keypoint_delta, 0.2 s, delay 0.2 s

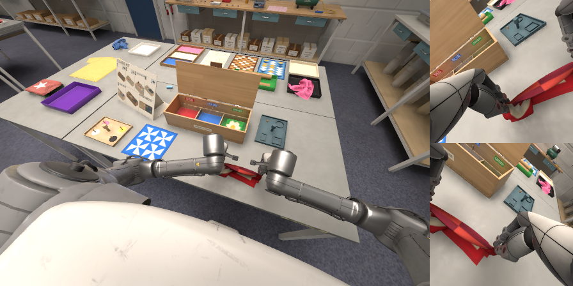R 224 642 286, -6 98 -20, 29 21 93, 0, tips 17 43 134, 26 53 135, 6 53 135, -12 51 132. L 30 643 346, -6 98 -20, -29 -21 -94, 0, tips 16 -38 136, 26 -52 135, 8 -53 136, -11 -52 132. Base. Head 20 54. Camera 743, 0 82 58, 100 0 0

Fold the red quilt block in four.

R509525528497496491497498490t502520492i495487494m499494497r500500500 L509523528498497492498499492t504470488i495513494m498510495 B500500500
